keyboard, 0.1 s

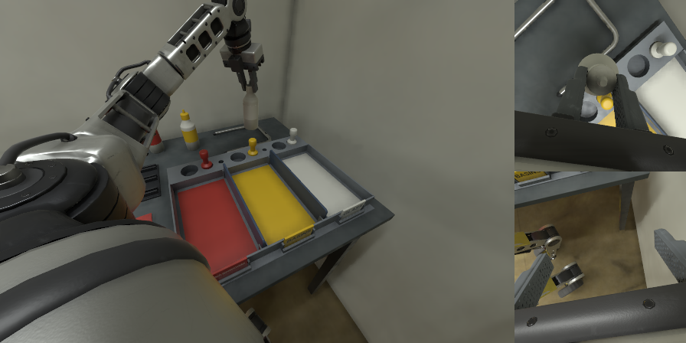R 354 185 53, -25 84 49, 89 0 45, 110. L -25 175 606, 18 93 32, 88 -1 -48, 28. Base. Head 42 42. Camera 1239, 0 67 74, 100 0 0

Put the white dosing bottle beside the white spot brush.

L> d18 f3 s2 e2 x10
